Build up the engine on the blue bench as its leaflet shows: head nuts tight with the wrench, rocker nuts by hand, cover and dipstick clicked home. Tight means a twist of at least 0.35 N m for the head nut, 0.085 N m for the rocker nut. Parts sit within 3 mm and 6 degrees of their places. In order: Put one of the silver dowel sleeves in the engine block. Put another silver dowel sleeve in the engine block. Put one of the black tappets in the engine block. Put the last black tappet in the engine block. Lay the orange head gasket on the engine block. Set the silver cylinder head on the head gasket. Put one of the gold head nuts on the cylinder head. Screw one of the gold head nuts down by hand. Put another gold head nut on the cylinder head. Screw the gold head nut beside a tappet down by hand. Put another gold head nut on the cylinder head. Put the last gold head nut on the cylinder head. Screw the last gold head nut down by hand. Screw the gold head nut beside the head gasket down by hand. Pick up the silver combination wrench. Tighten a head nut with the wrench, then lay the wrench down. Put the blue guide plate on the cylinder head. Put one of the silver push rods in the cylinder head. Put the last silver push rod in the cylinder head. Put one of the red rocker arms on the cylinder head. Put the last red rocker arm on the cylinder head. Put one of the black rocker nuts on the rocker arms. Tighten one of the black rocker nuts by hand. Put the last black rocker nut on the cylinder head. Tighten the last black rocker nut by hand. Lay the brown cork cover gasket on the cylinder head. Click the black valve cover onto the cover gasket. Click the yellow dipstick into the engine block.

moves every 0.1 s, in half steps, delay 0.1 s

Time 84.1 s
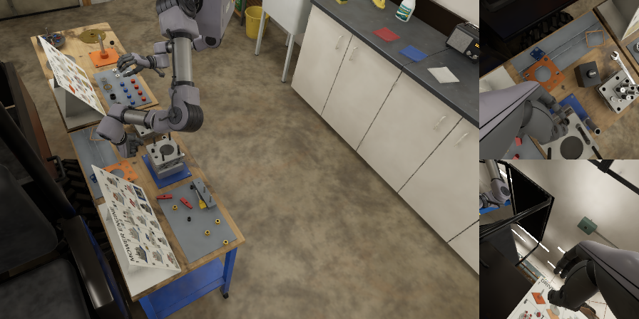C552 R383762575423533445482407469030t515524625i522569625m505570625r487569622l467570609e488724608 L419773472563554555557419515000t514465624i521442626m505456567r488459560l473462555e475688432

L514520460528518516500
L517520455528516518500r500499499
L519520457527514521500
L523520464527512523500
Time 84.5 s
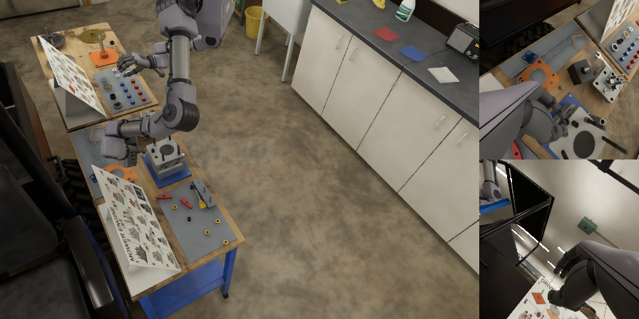C552 R383762575423533445482407469030t515524625i522569625m505570625r487569622l467570609e488724608 L423777464564551558566426491000t514464624i521442626m505456567r488458559l473462554e472682428

L527518474527512523500
L527514484528512525500
L523508495526510525500
L521506504526508525500
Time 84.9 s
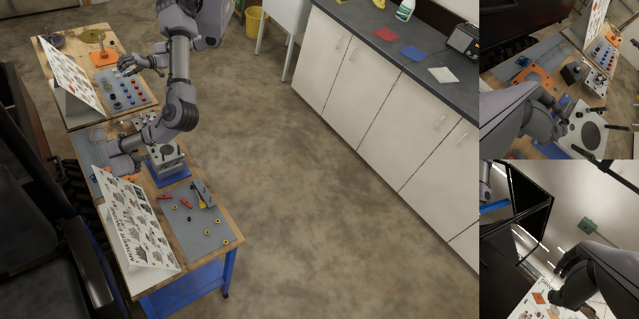C552 R383762575423533445482407469030t515524625i522569625m505570625r487569622l467570609e488724608 L428780459560550563576441473000t514464624i521442626m505456566r488458559l473462554e472682428

L519504512526508525500
L516500517526506527500
L515500521524504528500
L513508524519504522500
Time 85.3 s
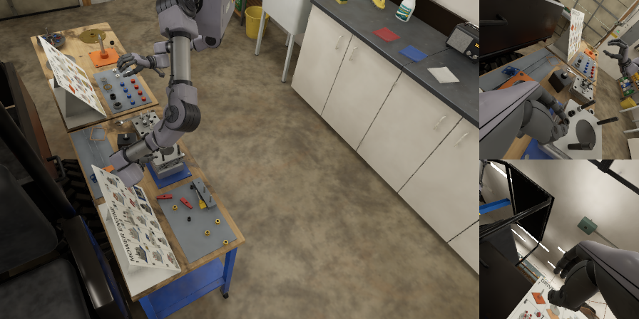C552 R383762575423533445482407469030t515524625i522569625m505570625r487569622l467570609e488724608 L431780462554548569584463460000t514464624i521442626m505456566r488458559l473462554e473685430

L512516526516502517500
L511522524t502495499i500505498
L512524516m500500501r500501501l500500501
L506516507
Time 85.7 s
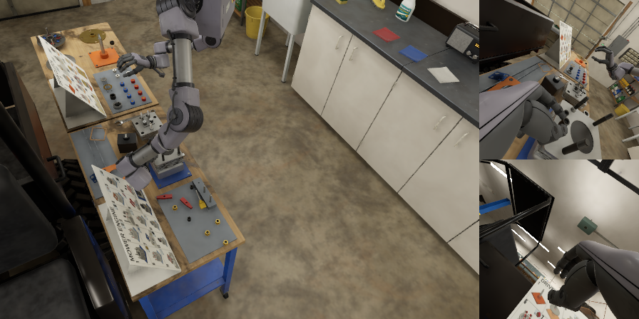C552 R383762575423533445482407469030t515524625i522569625m505570625r487569622l467570609e488724608 L434784467550547573587476456001t514465624i521442626m505456566r488458559l473462554e474691434

hold
L500502500
L500500500
hold
